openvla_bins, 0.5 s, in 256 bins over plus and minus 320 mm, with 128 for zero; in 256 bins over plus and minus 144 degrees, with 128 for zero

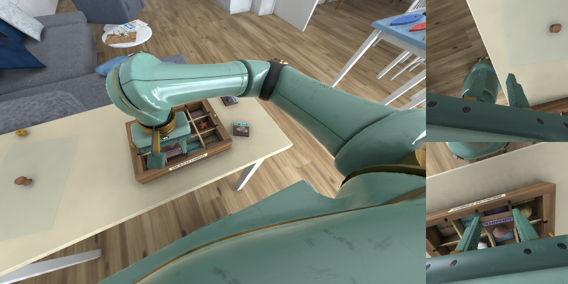R -113 27 389, -6 51 86, -92 30 -24, 55. L -466 174 191, 1 50 87, 16 -85 49, 36. Base. Camera 1230, 0 -50 -86

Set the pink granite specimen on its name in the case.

128 130 134 129 129 126 105 128 128 128 128 128 128 82 128 128 128
